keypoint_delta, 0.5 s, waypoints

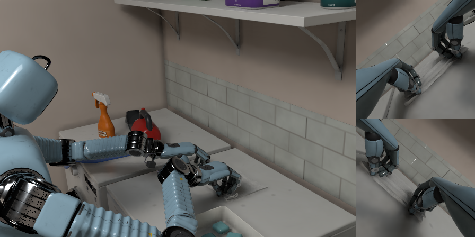R 103 671 1165, 20 97 15, 75 -25 61, 7, tips 16 74 127, 25 97 127, 7 97 127, -11 96 122, -28 98 106. L 31 671 1294, 25 97 7, -92 26 -28, 3, tips 16 -79 126, 25 -99 127, 6 -99 127, -11 -100 122, -28 -102 106. Camera 695, -2 34 94, 100 6 0

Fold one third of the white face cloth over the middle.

R501505500505498504494502495t500504497i500494499m500496500r500495500l500494500 L500504500496502499505500502t500500500i500500500m500499500r500499500l500499500
